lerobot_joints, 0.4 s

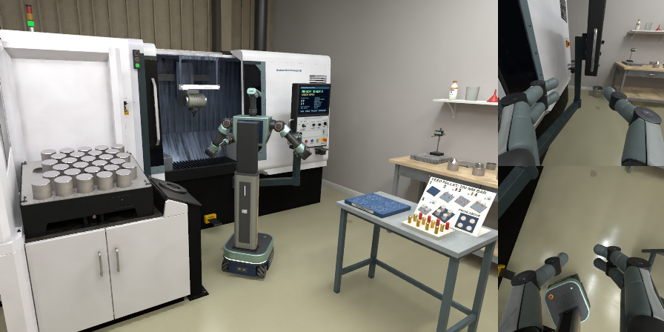R joints -4 46 128 32 -95 134, 454 -377 203, 40 -15 -91, -35 -94 0, 37, tips 0 -28 146, 12 27 146, -12 27 146. L joints -8 31 118 88 -27 36, 559 203 328, 80 -60 0, -60 -80 -1, 66, tips 0 42 145, 12 -41 147, -12 -41 147. Torso joints 810. Base. Camera -2794 -784 926, 93 27 -25, 28 -96 2
{"right_j1.pos": -4.0, "right_j2.pos": 45.6, "right_j3.pos": 128.4, "right_j4.pos": 31.8, "right_j5.pos": -94.8, "right_j6.pos": 134.4, "right_grip.pos": 30, "right_thumb_x.pos": 0.0, "right_thumb_y.pos": -27.8, "right_thumb_z.pos": 145.6, "right_index_x.pos": 11.5, "right_index_y.pos": 26.6, "right_index_z.pos": 146.4, "right_middle_x.pos": -11.5, "right_middle_y.pos": 26.6, "right_middle_z.pos": 146.4, "left_j1.pos": -7.6, "left_j2.pos": 31.4, "left_j3.pos": 117.8, "left_j4.pos": 88.4, "left_j5.pos": -26.7, "left_j6.pos": 36.5, "left_grip.pos": 52, "left_thumb_x.pos": 0.0, "left_thumb_y.pos": 42.4, "left_thumb_z.pos": 145.5, "left_index_x.pos": 11.5, "left_index_y.pos": -40.6, "left_index_z.pos": 146.6, "left_middle_x.pos": -11.5, "left_middle_y.pos": -40.8, "left_middle_z.pos": 146.5, "t1.pos": 810.5, "forward.pos": 0.0, "left.pos": 0.0, "turn_left.pos": 0.0}

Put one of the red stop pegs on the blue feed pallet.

{"right_j1.pos": -4.2, "right_j2.pos": 46.0, "right_j3.pos": 128.4, "right_j4.pos": 32.1, "right_j5.pos": -94.6, "right_j6.pos": 134.7, "right_grip.pos": 30, "right_thumb_x.pos": 0.0, "right_thumb_y.pos": -28.3, "right_thumb_z.pos": 145.9, "right_index_x.pos": 11.5, "right_index_y.pos": 27.0, "right_index_z.pos": 146.4, "right_middle_x.pos": -11.5, "right_middle_y.pos": 27.0, "right_middle_z.pos": 146.4, "left_j1.pos": -7.7, "left_j2.pos": 31.4, "left_j3.pos": 118.0, "left_j4.pos": 88.2, "left_j5.pos": -26.7, "left_j6.pos": 36.6, "left_grip.pos": 53, "left_thumb_x.pos": 0.0, "left_thumb_y.pos": 43.1, "left_thumb_z.pos": 145.2, "left_index_x.pos": 11.5, "left_index_y.pos": -41.5, "left_index_z.pos": 146.5, "left_middle_x.pos": -11.5, "left_middle_y.pos": -41.3, "left_middle_z.pos": 146.5, "t1.pos": 810.5, "forward.pos": -42.2, "left.pos": -85.6, "turn_left.pos": -4.3}
